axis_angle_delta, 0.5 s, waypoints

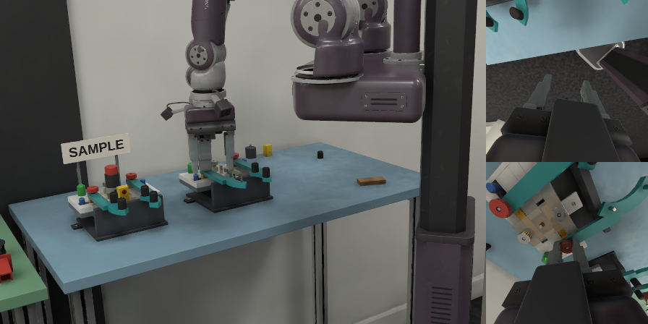R 435 -86 98, 1 1 -100, -48 88 0, 23. L 300 181 180, 1 0 -100, -87 -50 -1, 60. Base. Camera -185 1296 527, 34 -90 -27, -94 -34 -5

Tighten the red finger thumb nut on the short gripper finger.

right position: 0.0 0.0 0.1; rotation: -0.50 0.14 0.85 0.3; gripper: 3.8
left position: 0.0 0.0 0.0
base: 0.0 0.0 0.0
